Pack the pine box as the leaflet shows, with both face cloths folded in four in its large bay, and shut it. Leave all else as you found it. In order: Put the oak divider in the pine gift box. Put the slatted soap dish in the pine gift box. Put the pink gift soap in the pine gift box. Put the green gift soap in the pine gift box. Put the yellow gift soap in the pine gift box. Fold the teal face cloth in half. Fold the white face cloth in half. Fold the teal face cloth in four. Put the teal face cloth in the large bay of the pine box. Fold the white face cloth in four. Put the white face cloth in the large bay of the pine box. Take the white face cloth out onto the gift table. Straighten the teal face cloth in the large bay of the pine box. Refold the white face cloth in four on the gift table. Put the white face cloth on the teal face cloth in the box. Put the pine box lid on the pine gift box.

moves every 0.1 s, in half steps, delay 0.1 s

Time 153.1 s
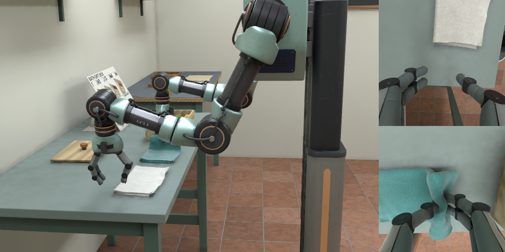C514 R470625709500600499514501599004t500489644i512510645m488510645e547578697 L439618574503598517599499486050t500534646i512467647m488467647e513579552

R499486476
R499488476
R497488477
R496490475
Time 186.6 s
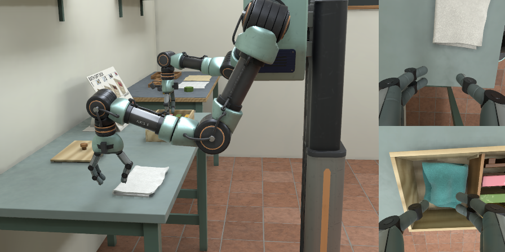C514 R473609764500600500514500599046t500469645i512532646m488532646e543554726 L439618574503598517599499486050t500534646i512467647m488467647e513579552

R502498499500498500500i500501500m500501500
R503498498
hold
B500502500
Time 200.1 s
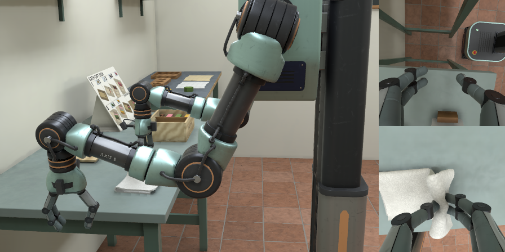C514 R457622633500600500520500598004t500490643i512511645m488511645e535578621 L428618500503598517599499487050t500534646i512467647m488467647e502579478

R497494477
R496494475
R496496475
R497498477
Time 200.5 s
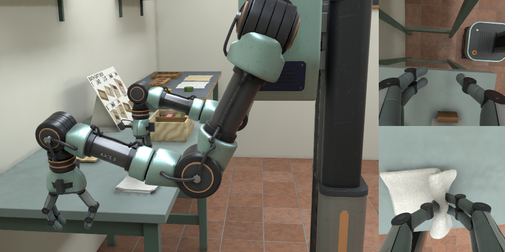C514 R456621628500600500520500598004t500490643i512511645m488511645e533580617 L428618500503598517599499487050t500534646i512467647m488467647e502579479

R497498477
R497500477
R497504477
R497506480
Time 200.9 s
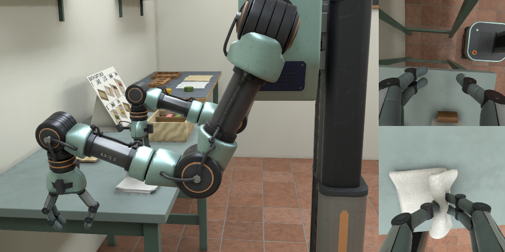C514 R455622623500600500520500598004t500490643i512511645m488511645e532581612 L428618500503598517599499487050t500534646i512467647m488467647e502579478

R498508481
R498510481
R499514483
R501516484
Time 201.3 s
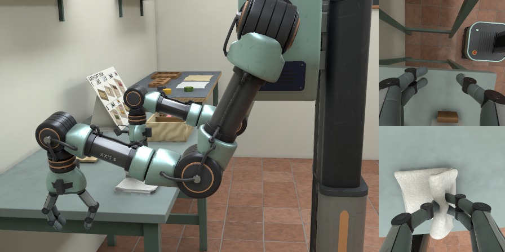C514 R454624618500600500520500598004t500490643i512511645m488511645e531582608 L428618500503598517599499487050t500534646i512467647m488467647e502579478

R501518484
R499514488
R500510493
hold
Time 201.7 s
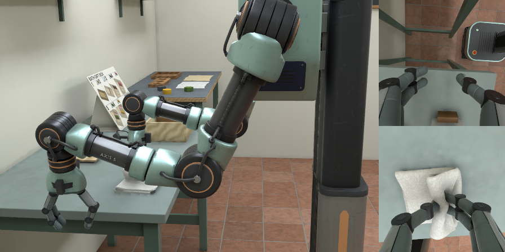C514 R454628616500600500520500598004t500490643i512511645m488511645e531582604 L428618500503598517599499487050t500534646i512467647m488467647e502579478

hold
hold
R502498496t500513494i500490496m500489496
R501498492t500504498i500497499m500497499
R500498490t500490501i500509501m500509501
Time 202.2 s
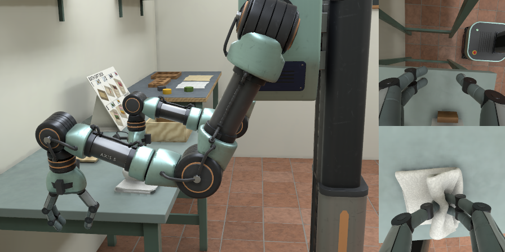C514 R454628615500600500520500598004t500490643i512511645m488511645e531583604 L428618500503598517599499487050t500534646i512467647m488467647e502579478

R498498491500502500500t500491502i500508502m500508502
R500498493t500482502i500517501m500517501
R500498493t500491501i500508501m500508501
R500498490t500489500i500512500m500512500
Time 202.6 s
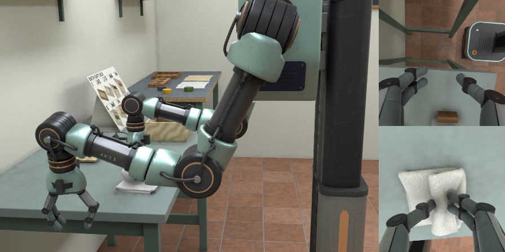C514 R453628614500600500521500598023t500479645i512519646m488520646e531583602 L428618500503598517599499487050t500534646i512467647m488467647e502579478

R500498490t500497500i500504500m500504500
R500496493t500490500i500511500m500511500
R501496494t500487500i500513500m500513500
hold
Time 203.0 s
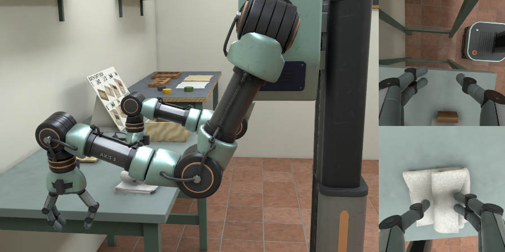C514 R453628612500600500521500598043t500469645i512530646m488530647e530583600 L428618500503598517599499487050t500534646i512467647m488467647e502579478

R500498497
hold
R502498499
R502498499498500501500
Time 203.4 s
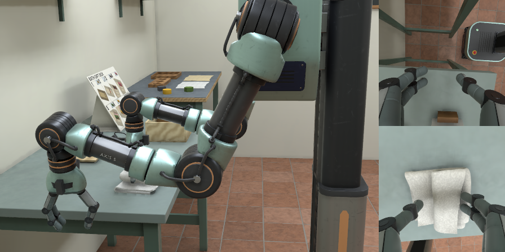C514 R452628611500600500521500598065t500458645i512541646m488541647e530583600 L428618500503598517599499487050t500534646i512467647m488467647e502579478

R502500496497500502500
R503500490494500502500
R501498484492500503500
R498496481491500502500
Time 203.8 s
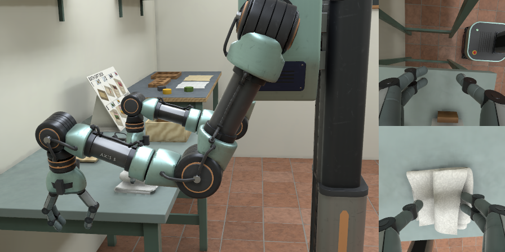C514 R453628610499600497521503598066t500458645i512541646m488541647e531583600 L428618500503598517599499487050t500534646i512467647m488467647e502579478

R497494480491500502500
R499492478491500502500
R499494478491500502500
R497496480491500502500
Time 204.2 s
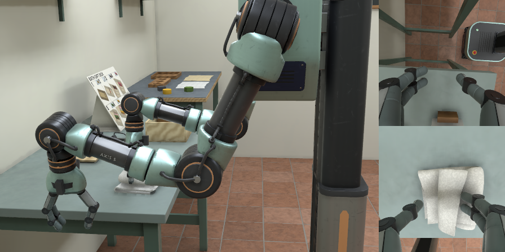C514 R452627606498600491521509597066t500458645i512541646m488541647e531583600 L428618500503598517599499487050t500534646i512467647m488467647e502579478

R497494480491500502500
R496492478491500502500
R496494478491500502500
R497496477491500502500
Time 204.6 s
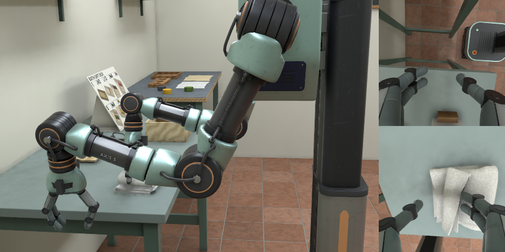C514 R451626601497599484520516597066t500458645i512541646m488541647e530583599 L428618500503598517599499487050t500534646i512467647m488467647e502579478

R497496477491500502500
R496494478493500500500
R496496478493500500500
R497498480493500500500
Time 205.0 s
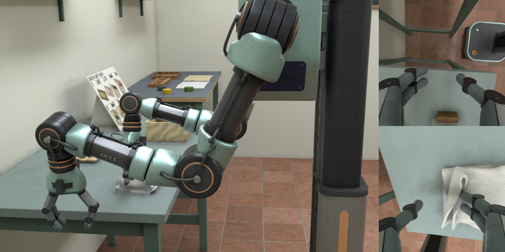C514 R450625596496598478520522595066t500458645i512541646m488541647e529583597 L428618500503598517599499487050t500534646i512467647m488467647e502579478

R500500480494500502500
R500498477494500502500
R499498476496500501500
R497498477496500501500
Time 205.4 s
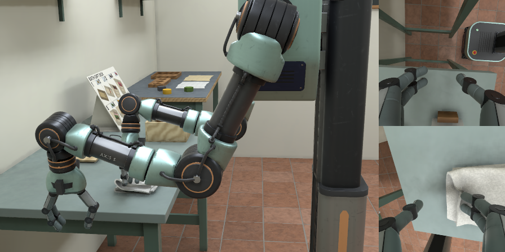C514 R449625591496596474520527594066t500458645i512541646m488541647e529583595 L428618500503598517599499487050t500534646i512467647m488467647e502579478

R497498482
R499498488
R501498494498500501500
R502498499
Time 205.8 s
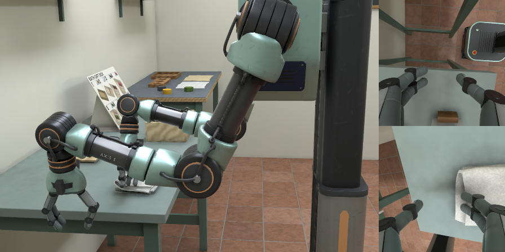C514 R448625587495596472520529594066t500458645i512541646m488541647e528583593 L428618500503598517599499487050t500534646i512467647m488467647e502579478

hold
hold
R504490505502498499500t500501500
R506482508506498498500i500499500m500499500
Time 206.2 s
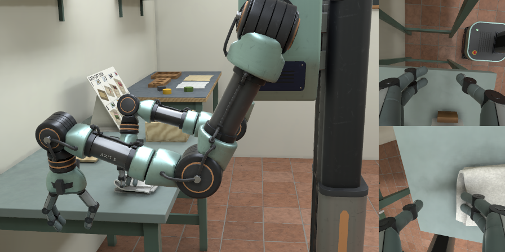C514 R448625587495596471520529594066t500458645i512541646m488541647e529583593 L428618500503598517599499487050t500534646i512467647m488467647e502579478

R508478517510498497500t500505500i500497500m500497500
R511480524512498496500t500501500i500499500m500499500
R513490533515498496500t500504500i500497500m500497500
R513498537516498498500t500499500i500499500m500499500
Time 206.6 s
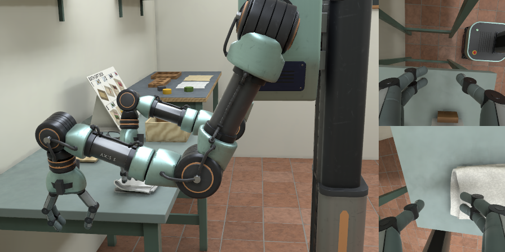C514 R449622591498597477519523595062t500461645i512539646m488539647e528582593 L428618500503598517599499487050t500534646i512467647m488467647e502579478

R512500539514498499500
R510498540513498497500t500499500
R512498539513500497500
R512500536514500499500t500501500i500499500m500499500
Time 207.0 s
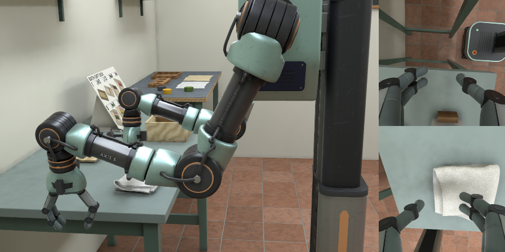C514 R451622599499599488518512598061t500460645i512539646m488539647e528583595 L428618500503598517599499487050t500534646i512467647m488467647e502579478

R513504533514500499500
R513510533513500497500
R511520527509500498500
R508530517506500501500
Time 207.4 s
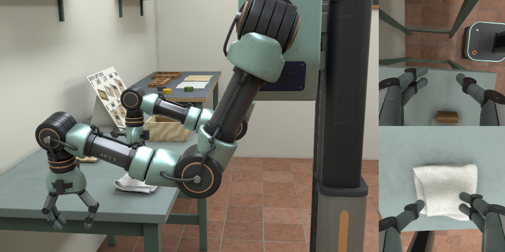C514 R454623607501600498518502598060t500461645i512538646m488538647e530583598 L428618500503598517599499487050t500534646i512467647m488467647e502579478

R504526509503500500500
R505518504
R503508500
hold
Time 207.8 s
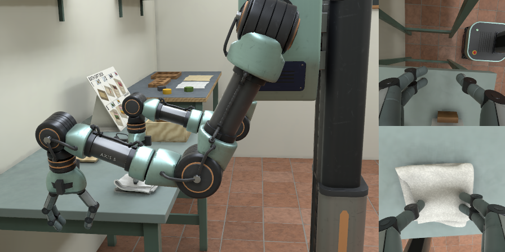C514 R454628610501600500518500598060t500461645i512538646m488538647e532583598 L428618500503598517599499487050t500534646i512467647m488467647e502579478

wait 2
R502500499
R502504499
R502506499
R502506499
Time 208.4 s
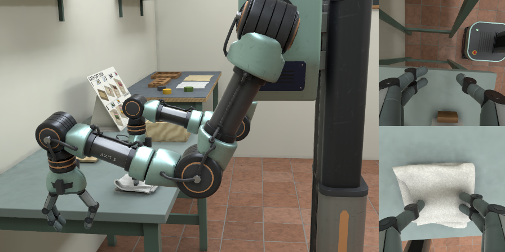C514 R455630610501600500518500598060t500461645i512538646m488538647e532583598 L428618500503598517599499487050t500534646i512467647m488467647e502579478

R502508499
R503508500
R503506500
R503506500t500499500
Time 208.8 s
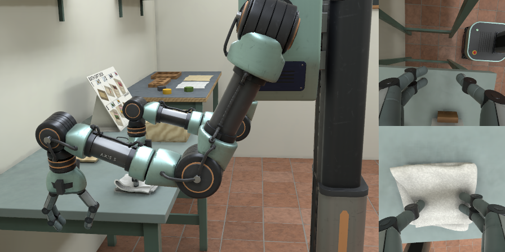C514 R455631610501600500518500598059t500461645i512538646m488538647e532584598 L428618500503598517599499487050t500534646i512467647m488467647e502579478

hold
R502506499i500501501m500501500
Rt500499501
hold
R503506500
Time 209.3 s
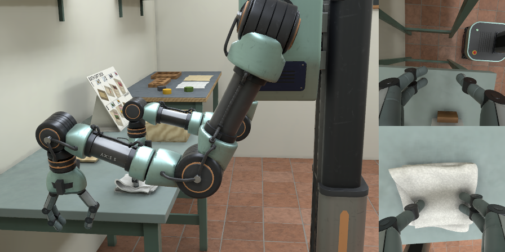C514 R455632610501600501518499598060t500461646i512538647m488538646e532584598 L428618500503598517599499487050t500534646i512467647m488467647e502579479

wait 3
Rt500502500i500498500m500498500
Rt500506499i500496500m500496500
Rt500513497i500490498m500490499
Rt500519496i500485498m500485498
R502506499t500517496i500485498m500485498
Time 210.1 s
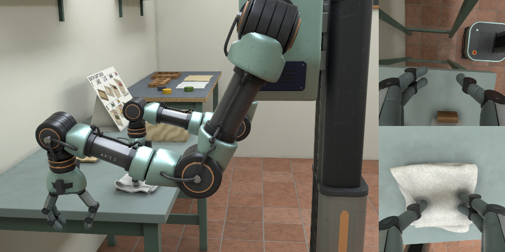C514 R455632610501600501518499598048t500469644i512533646m488533646e532584598 L428618500503598517599499487050t500534646i512467647m488467647e502579478

R502506499t500513497i500487498m500488498
R502506499t500505500i500493500m500493500
Rt500500502i500497501m500497501
Rt500498502i500499501m500499501
Rt500498502m500500501
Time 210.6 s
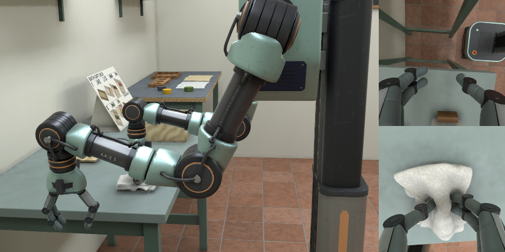C514 R454632610501600501518499598024t500481643i512522645m488522645e532584598 L428617500503598517599499487050t500534646i512467647m488467647e502579479

R502508499
Rt500497501i500501501m500501501
Rt500493501i500504501m500504501
R504506499t500490502i500506501m500506501
Rt500491502i500507501m500507501
R503508500t500492502i500507502m500507502
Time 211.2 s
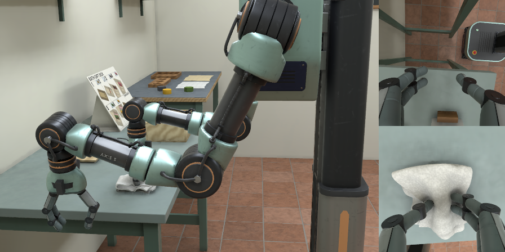C514 R454632610500600501518499598032t500475644i512524645m488524645e532584598 L428618500503598517599499487050t500534646i512467647m488467647e502579478

Rt500493502i500507502m500507502
Rt500493502i500507502
R504506502t500498501i500502501m500502501
Rt500504499i500498500m500498500
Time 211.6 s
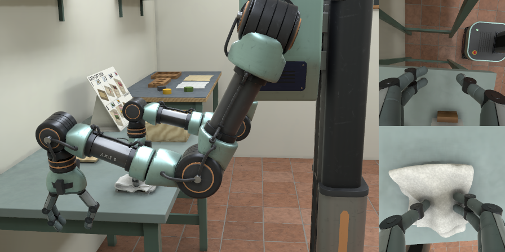C514 R454632610500600500518500598040t500470646i512528646m488528646e532583598 L428617500503598517599499487050t500534646i512467647m488467647e502579478

Rt500510498i500493499m500493499
Rt500515496i500490498m500490498
Rt500514496i500489498m500490498
Rt500516495i500487497m500487497
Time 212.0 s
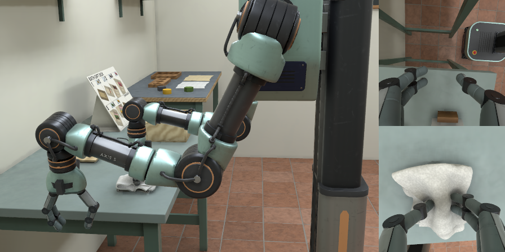C514 R454632610501600500518499598025t500480643i512522645m488522645e532584598 L428618500503598517599499487050t500534646i512467647m488467647e502579478

R503506498t500513496i500488497m500488497
R503506498t500513496i500488497m500487497
Rt500513496i500488497m500488497
R503508500t500514494i500487496m500487496
Rt500515494i500487496m500487496
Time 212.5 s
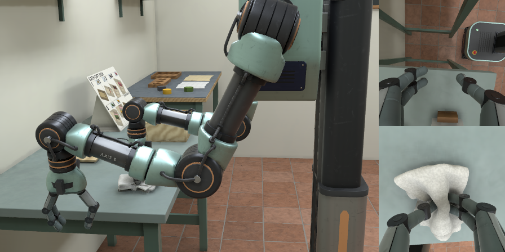C514 R454632610501600501518499598014t500486643i512516645m488517645e532584598 L428617500503598517599499487050t500534646i512467647m488467647e502579479

Ri500487496m500486496
R503506498i500487496
hold
Rt500515493i500486495m500486495
Rt500516493
R503508498
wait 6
R503506498
R503498498
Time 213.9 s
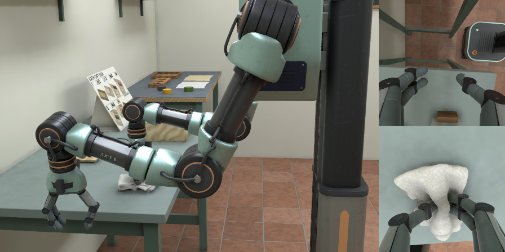C514 R454632610501600501518499598012t500486643i512515645m488516645e532584598 L428617500503598517599499487050t500534646i512467647m488467647e502579478

R503488498
R503474500
R505462504498500501500
R503456508m500486495
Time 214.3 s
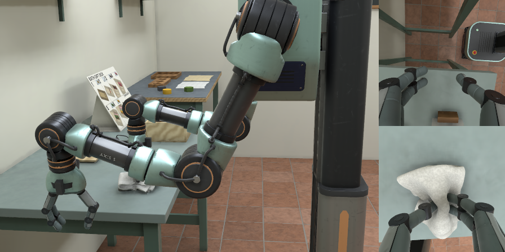C514 R455628610501600500518500598012t500486643i512515645m488515645e532584598 L428618500503598517599499487050t500534646i512467647m488467647e502579478

R504458512500500503500
R502460516499500506500
R503464520500500507500
R503466523502498506500
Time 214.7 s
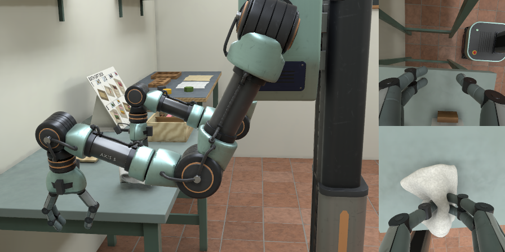C514 R455620613497600500518501598012t500486643i512515645m488515645e532583602 L428618500503598517599499487050t500534646i512467647m488467647e502579478

R503466528501498504500
R504468532501498504500
R505470536501500504500
R503474538501500504500
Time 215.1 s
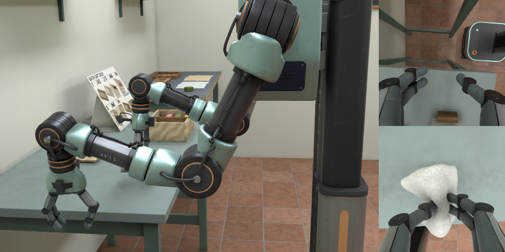C514 R455613619494600501517500599012t500486643i512515645m488515645e533582609 L428618500503598517599499487050t500534646i512467647m488467647e502579478

R503474538
R503476538500498503500
R503478538500498503500
R502480536
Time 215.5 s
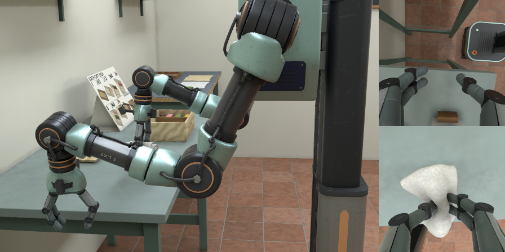C514 R456608628491600501516501599012t500486643i512515645m488515645e534579620 L428618500503598517599499487050t500534646i512467647m488467647e502579478

R503482538500500503500
R503482540
R504484542501498502500
R503484540
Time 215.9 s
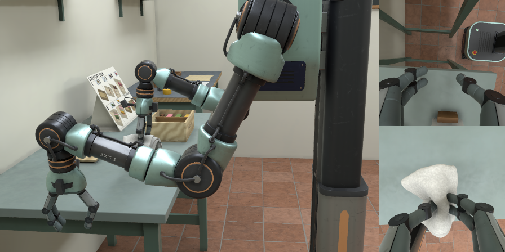C514 R456604637490600501516501599012t500486643i512515645m488515645e536575630 L428618500503598517599499487050t500534646i512467647m488467647e502579478

R506484541
R506486541
R508486540
R508486540500498500500
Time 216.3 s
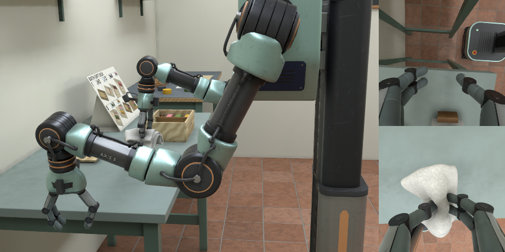C514 R456602646490599501515500599012t500486643i512515645m488515645e538569638 L428618500503598517599499487050t500534646i512467647m488467647e502579478

R508486540
R508488540
R508490540
R508492540500500497500
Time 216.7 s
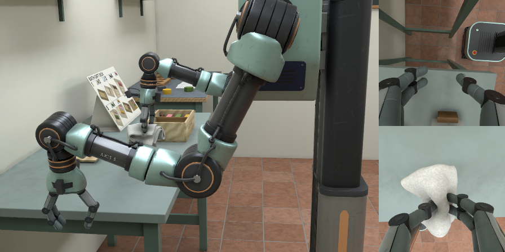C514 R458600655490600501515501599012t500486643i512515645m488515645e539564646 L428618500503598517599499487050t500534646i512467647m488467647e502579478

R507492535500498497500i500487495
R506494528
R506494518
R504496509
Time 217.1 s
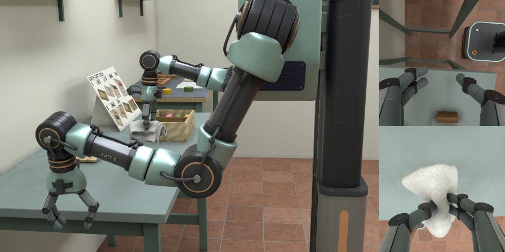C514 R459599662492600501514500599012t500486643i512514645m488515645e540560650 L428618500503598517599499487050t500534646i512467647m488467647e502579478

hold
hold
R502496496
hold
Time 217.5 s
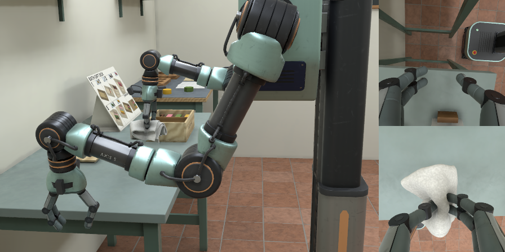C514 R459599663492600501514500599012t500486643i512514645m488515645e540559651 L428618500503598517599499487050t500534646i512467647m488467647e502579478

hold
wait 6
B500498500
B500491500
B500481501
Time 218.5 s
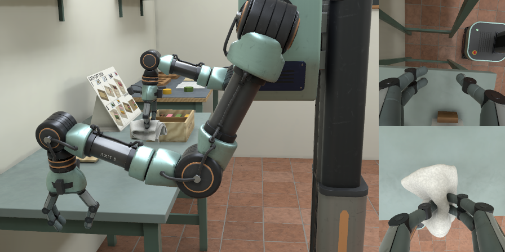C514 R459598663492600501514500599012t500486643i512514645m488515645e540559651 L428618500503598517599499487050t500534646i512467647m488467647e502579479

B500471501
B500461501
R503502508 B500452501
B500447501
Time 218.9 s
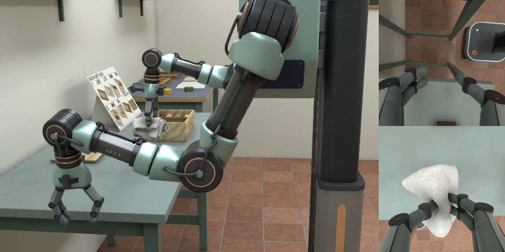C514 R460598674492600501514500599012t500486643i512514645m488515645e542559662 L430618511503598518599499487050t500534646i512467647m488467647e504579490

B500441501
B500437502
B500432502
B500431502
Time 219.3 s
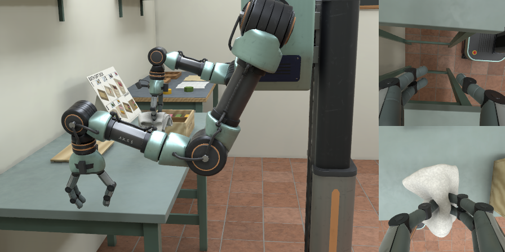C514 R463598699492600501513500599012t500486643i512514645m488515645e545559687 L434618536503598517599499487050t500534646i512467647m488467647e508579515

B500434501
B500434501
B500437502
B500442502
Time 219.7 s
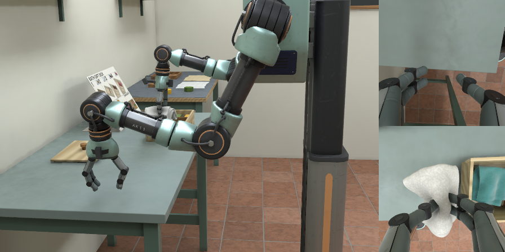C514 R467599728492600501513501599012t500486644i512514645m488515645e548559716 L438617565503598517599499488050t500534646i512467647m488467647e512579544

B500449501
B500456501
B500465501
B500473501
